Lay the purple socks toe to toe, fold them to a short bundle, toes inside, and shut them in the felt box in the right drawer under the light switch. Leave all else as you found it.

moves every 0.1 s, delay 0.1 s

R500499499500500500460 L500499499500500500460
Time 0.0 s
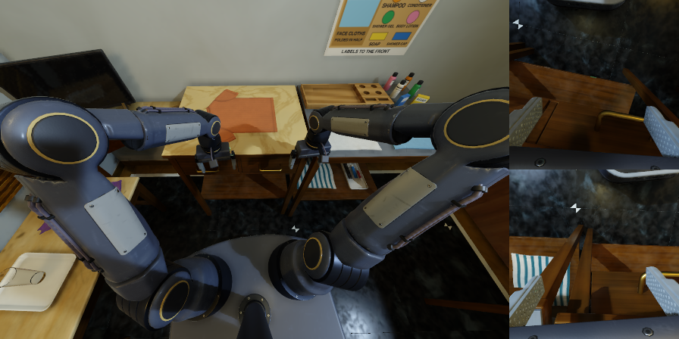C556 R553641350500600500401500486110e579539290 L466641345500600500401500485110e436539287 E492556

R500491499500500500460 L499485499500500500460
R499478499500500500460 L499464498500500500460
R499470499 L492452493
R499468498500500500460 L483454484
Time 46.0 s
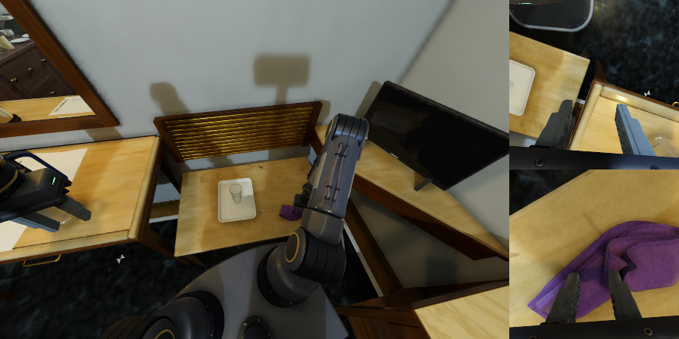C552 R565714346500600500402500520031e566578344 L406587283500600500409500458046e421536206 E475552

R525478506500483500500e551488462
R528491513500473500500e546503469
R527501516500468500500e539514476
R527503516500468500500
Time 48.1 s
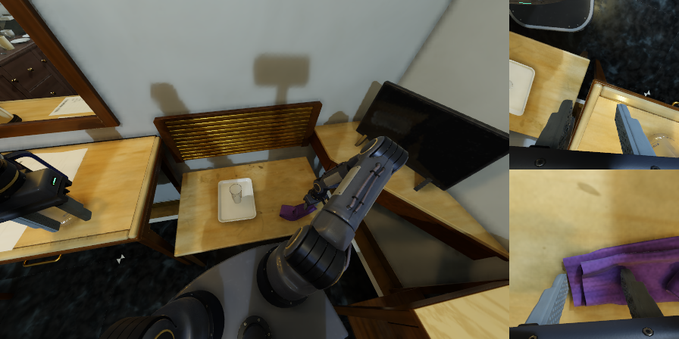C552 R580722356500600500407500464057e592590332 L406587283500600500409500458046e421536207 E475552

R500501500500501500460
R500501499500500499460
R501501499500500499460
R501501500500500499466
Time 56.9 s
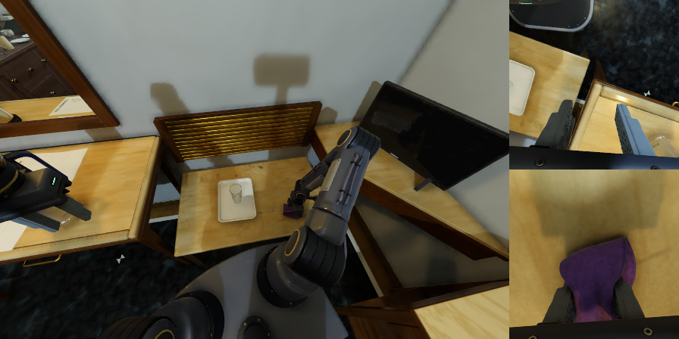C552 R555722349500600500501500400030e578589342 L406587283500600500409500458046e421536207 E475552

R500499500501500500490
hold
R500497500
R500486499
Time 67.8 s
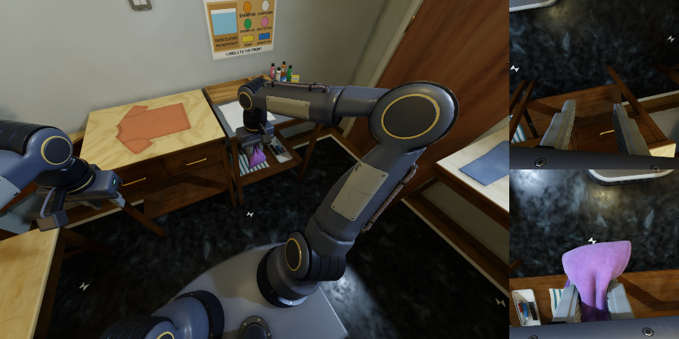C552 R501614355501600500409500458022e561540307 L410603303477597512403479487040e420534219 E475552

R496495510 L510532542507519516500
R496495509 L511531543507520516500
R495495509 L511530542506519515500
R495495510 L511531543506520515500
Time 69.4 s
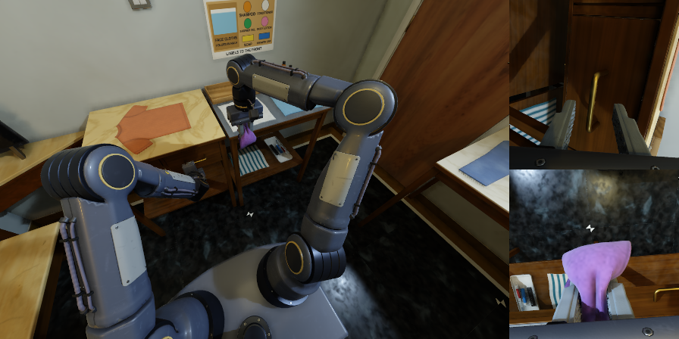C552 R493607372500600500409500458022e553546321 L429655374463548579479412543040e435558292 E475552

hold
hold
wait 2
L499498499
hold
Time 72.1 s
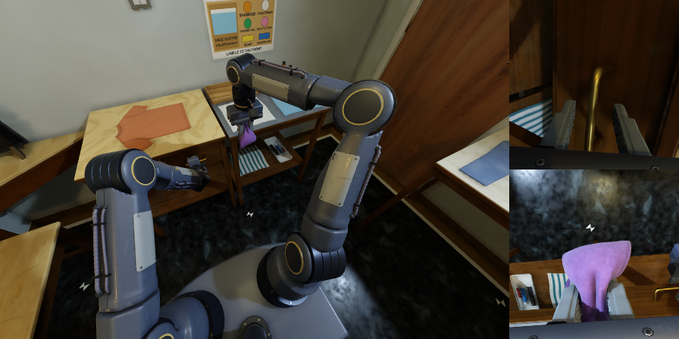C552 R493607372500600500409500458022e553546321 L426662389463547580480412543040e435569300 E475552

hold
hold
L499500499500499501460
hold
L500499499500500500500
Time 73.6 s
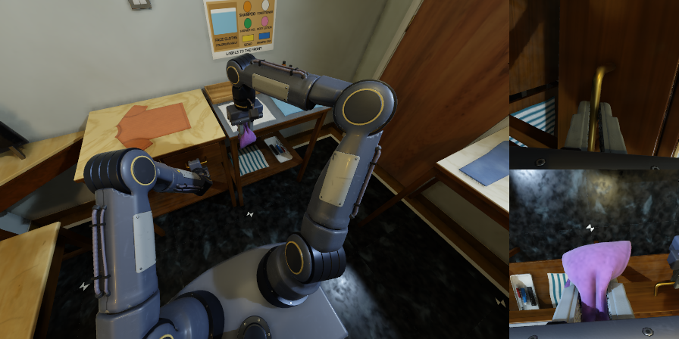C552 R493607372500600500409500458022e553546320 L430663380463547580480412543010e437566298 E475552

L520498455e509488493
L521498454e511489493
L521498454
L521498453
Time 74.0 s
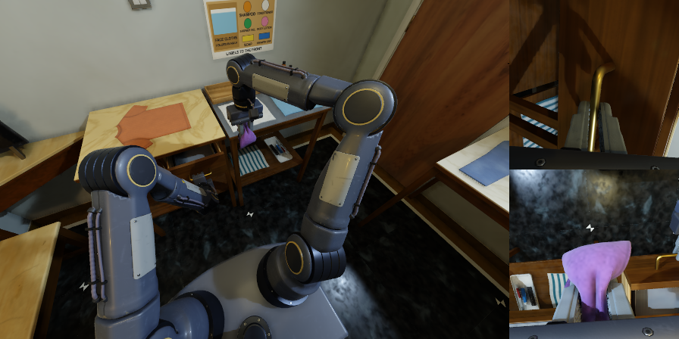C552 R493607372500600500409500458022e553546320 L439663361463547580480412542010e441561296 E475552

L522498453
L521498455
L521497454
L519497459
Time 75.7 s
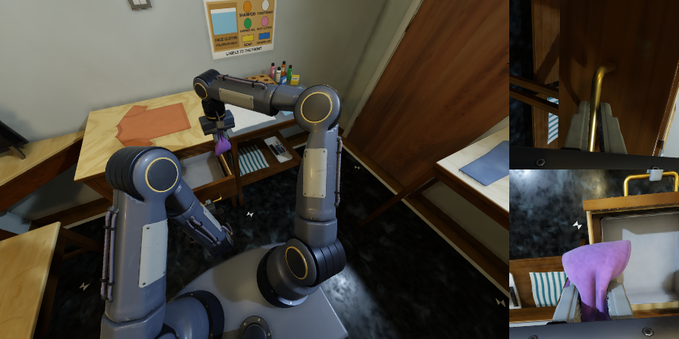C552 R464619371501600500409500458022e532556333 L452663332463548579480412543010e453560295 E475552

R453519497
R454522497
R457527498
R465534499
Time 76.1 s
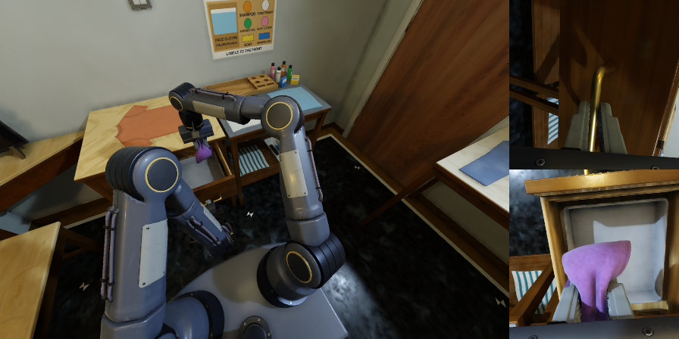C552 R445629371501600500409500458022e515564337 L452663332462548579480412543010e453560295 E475552

R473542498e475527509
R484546499e486525510
R493548499e492522510
R499550499e495522510
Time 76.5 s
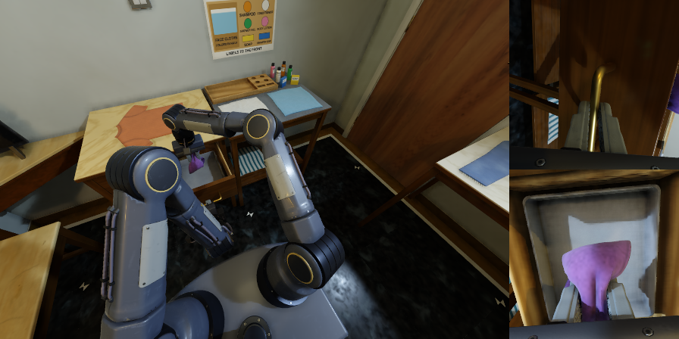C552 R437649371501600500409501458022e507575340 L452663332462548579480412543010e453560295 E475552

R500550499
R500543499
R500536499
R500529499
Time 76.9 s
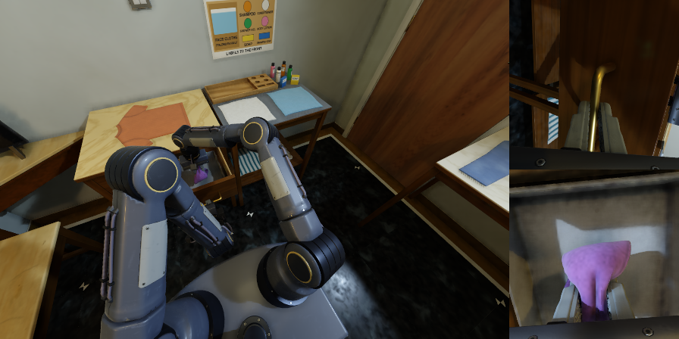C552 R436668370500600500409500458022e505583343 L452663332462548579480412543010e453560294 E475552

R501525499
R501514499
R500503499
hold
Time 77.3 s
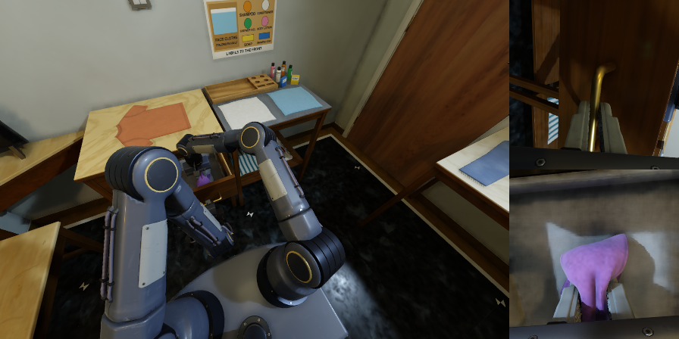C552 R436675370500600500409500458022e504586344 L452663332462548579480412543010e453560295 E475552

hold
R500500499
R500503499
R500505499
R500505499
R501505500
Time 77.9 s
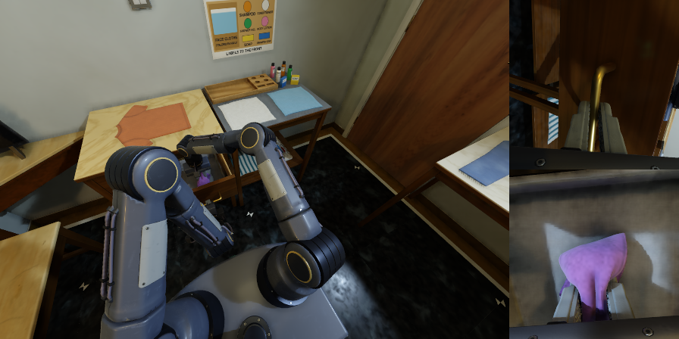C552 R436677370500600500409500458022e504587344 L452663332462548579480412543010e453560295 E475552

R501505500
R501505499
R501498499 L500499499500500500500
hold
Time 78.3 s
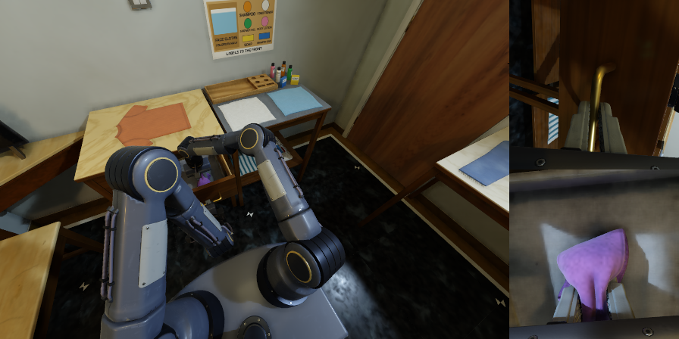C552 R436678371500600500409500458022e503587345 L452663332462548579480412543010e453560295 E475552

hold
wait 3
R500499499500500500540
R500499500500500500540
R500500500500500500540
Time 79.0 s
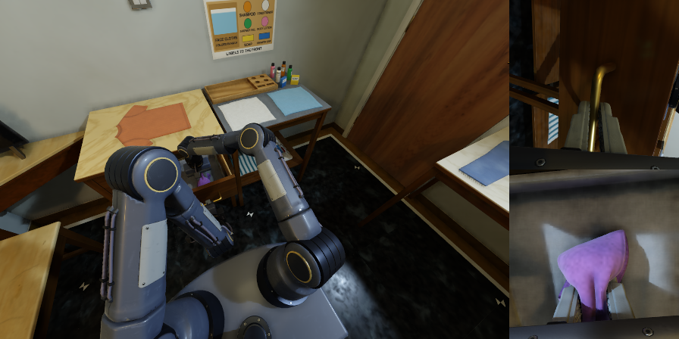C552 R436677371500600500409500458022e503587345 L452663332462548579480412543010e453560295 E475552

R501500499500500500540
R501499499500500500540
R500499500500500500540
R500499499500500500534
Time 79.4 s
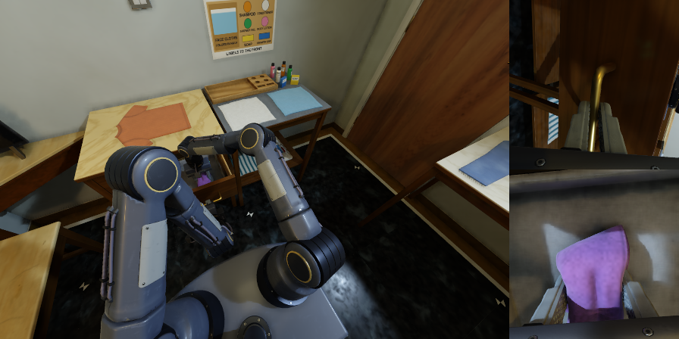C552 R437678371500600500409500458062e503588345 L452663332462548579480412543010e453560295 E475552

R500499499
hold
hold
hold
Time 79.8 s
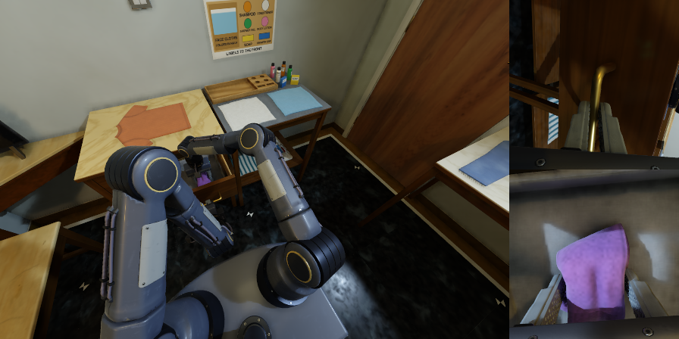C552 R437678371500600500409500458072e503588345 L452663332462548579480412543010e453560295 E475552

R500499499
hold
hold
R500493499
R500481499
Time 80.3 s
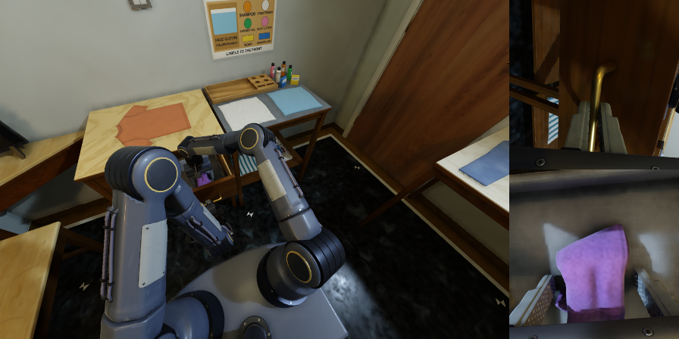C552 R437677371500600500409500458085e504587345 L452663332463548579480412543010e453560295 E475552

R500467499
R500457499
R500451499
R500449499
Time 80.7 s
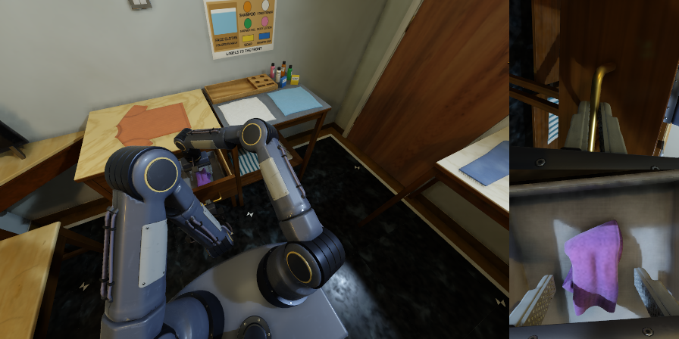C552 R436663371500600500409500458085e506578342 L452663332463548579480412543010e453560295 E475552

R502449495e507480492
R505452489e510479492
R508453483e512476490
R510454478e514474488
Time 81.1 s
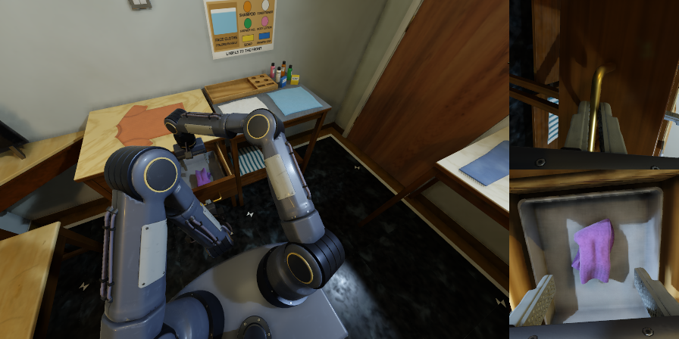C552 R438642368500600500409500458085e510568338 L452663332463548579480412543010e453560295 E475552

R509466480
R505483489
hold
hold
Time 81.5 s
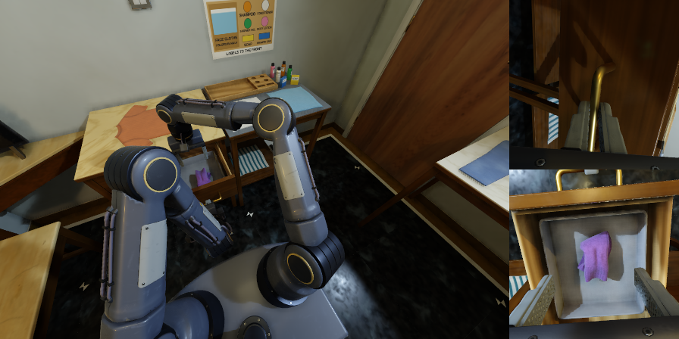C552 R441630362500600500409500458085e514562335 L452662332463548579479412543010e453560295 E475552

R520494497 L491499519
R540489495 L482499540
R548487496 L477499549
R548488495 L478499548
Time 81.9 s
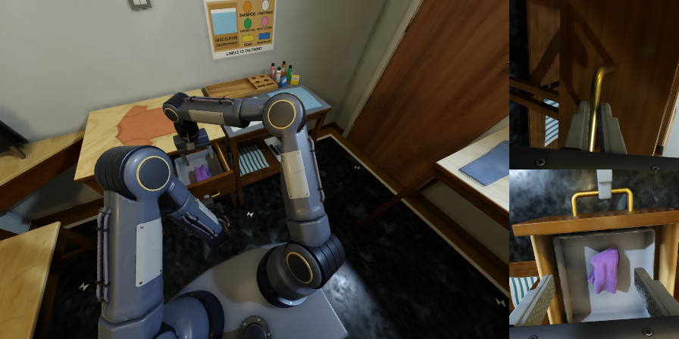C552 R451627361500600500409500458085e526556333 L447663343463548579480412544010e445560295 E475552

R550487495500501500500 L477500549
R550487494e542483483 L477500549
R548488494e539486482 L478500547
R548487494 L479500546
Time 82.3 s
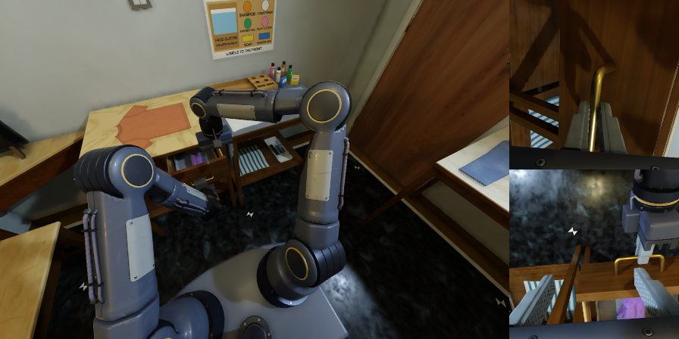C552 R472622359500600500409500458085e545548325 L437663364463548579479412544010e438563297 E475552

R548487495 L482500540
R549487495 L485500533e498510507
R548488495 L488500525
R544488495 L491500519
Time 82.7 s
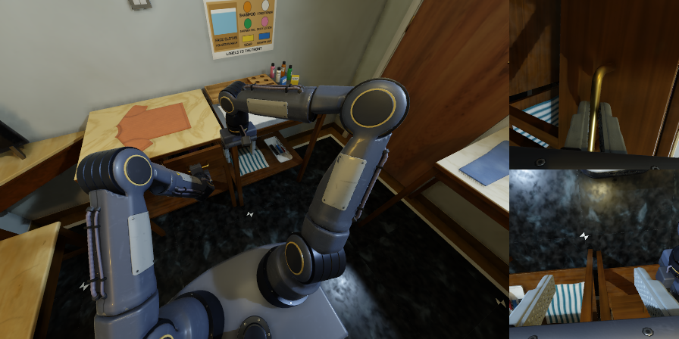C552 R493617357499600500409500458085e558541311 L430663381463548579479412544010e436567299 E475552

R527492496 L494500514
R510497498 L495500510
R501500499 L497500507
L498500505
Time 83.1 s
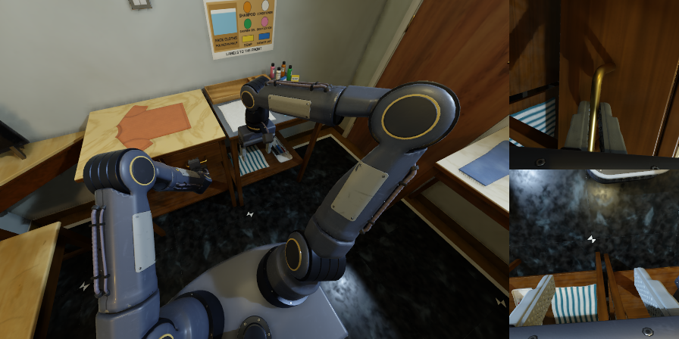C552 R503615356500600500409500458085e561539305 L427663387463548579479412543010e435568300 E475552

L498500503
L499500502
hold
L500500501
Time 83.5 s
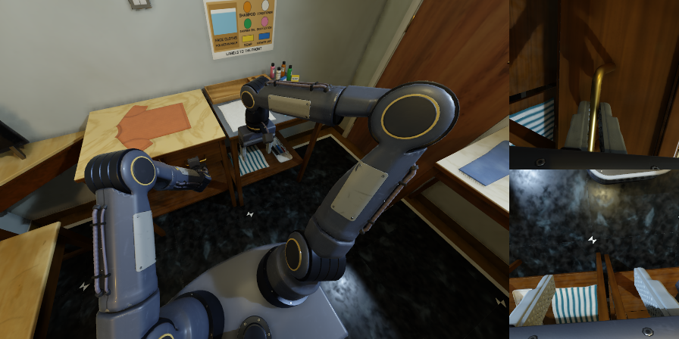C552 R503615356500600500409500458085e561539305 L426663388463548579479412543010e435569301 E475552

L499500501
L499500501
L499500501
L500500501
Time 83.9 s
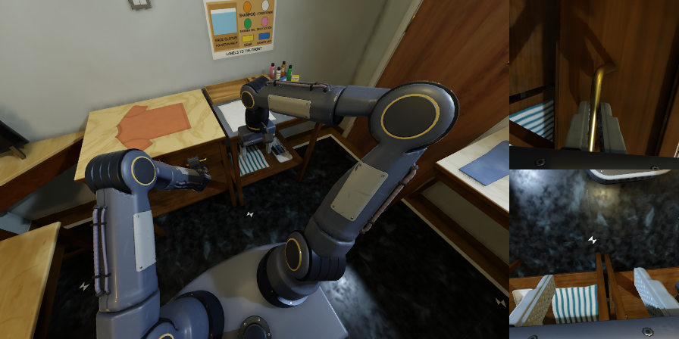C552 R503615356500600500409500458085e561539305 L426663388463548579479412543010e435569301 E475552

L500500501
L500500501
hold
hold
L500499499
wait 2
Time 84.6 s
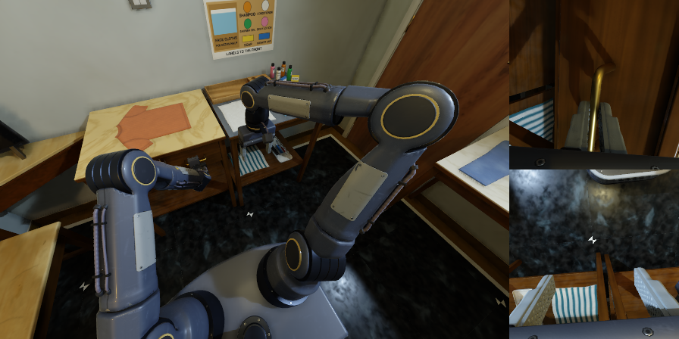C552 R503615356500600500409500458085e561539305 L426663388462548579479412543010e435569301 E475552

hold
L500499499500500500526
hold
hold
hold
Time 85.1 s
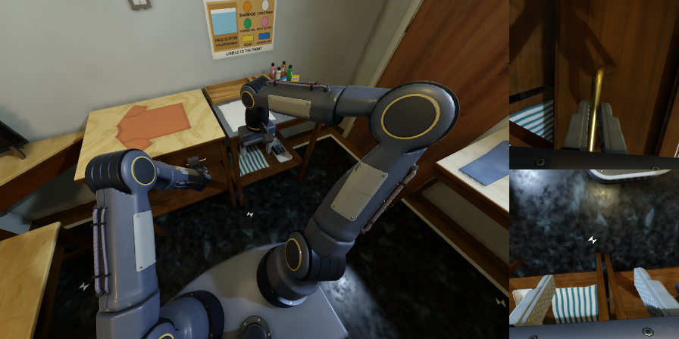C552 R503615355500600500409500458085e561539305 L426663388463548579479412543025e435569301 E475552

hold
hold
L501498496
L505493489
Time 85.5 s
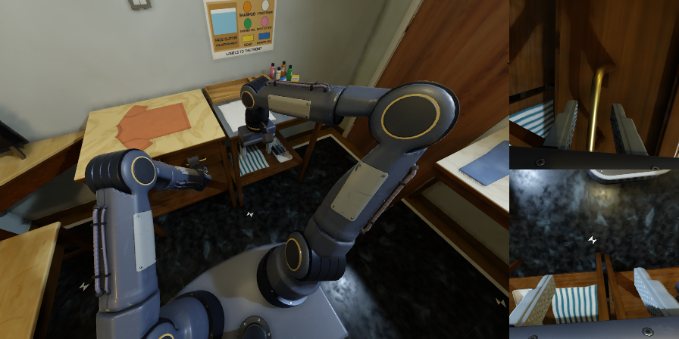C552 R503615355500600500409500458085e561539305 L426662388462548579479412543036e435569300 E475552

L510487480
L514481470
L516478463
L518475459
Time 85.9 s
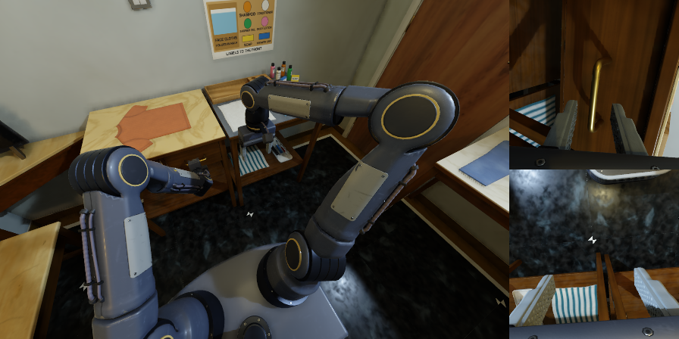C552 R503615355500600500409500458085e561539305 L432655376463548579479412543036e436560294 E475552

L516478464
L508488480
L502497493
hold
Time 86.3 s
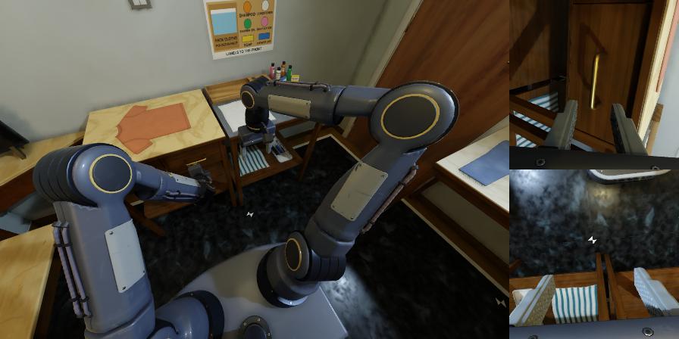C552 R503615356500600500409500458085e561539306 L436650367463548579479412543036e437553288 E475552

hold
hold
hold
hold
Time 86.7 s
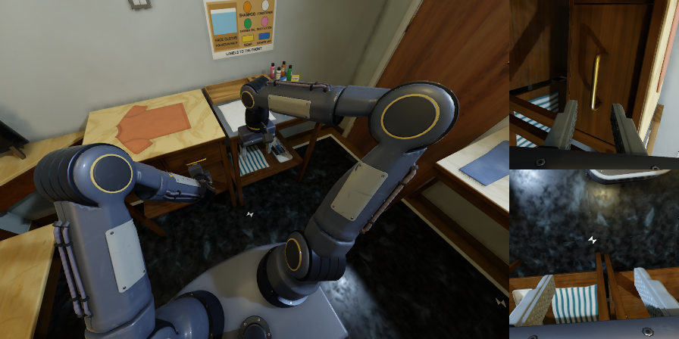C552 R503615356500600500409500458085e561539305 L436650367462548579479412543036e437553288 E475552

hold
hold
hold
hold
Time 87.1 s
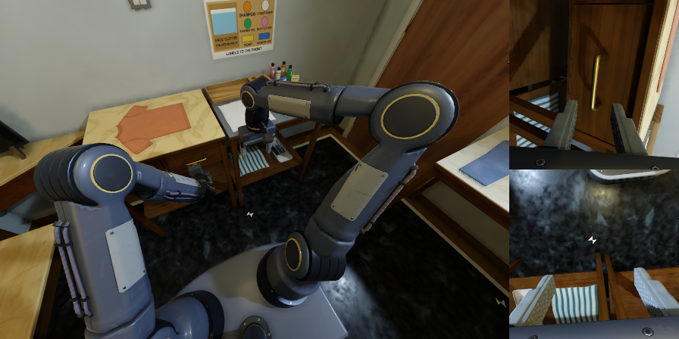C552 R503615356500600500409500458085e561539305 L436650367462548579479412543036e437553288 E475552

done
